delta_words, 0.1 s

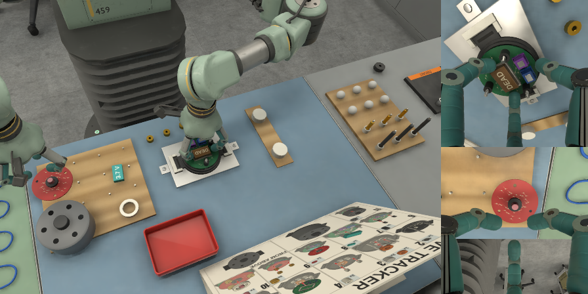R -337 637 307, 0 100 0, -99 0 11, 36, tips 0 -26 132, 23 13 133, -23 13 132. L 4 672 403, 0 100 0, -40 0 92, 58, tips 0 39 146, 31 -18 147, -31 -18 147. Base. Camera 721, 7 86 51, 100 -8 0

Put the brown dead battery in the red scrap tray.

R right 0 open 1t500501500i500500500m500500500 L right 0 close 5t500500500i497501501m504502501 B500500500
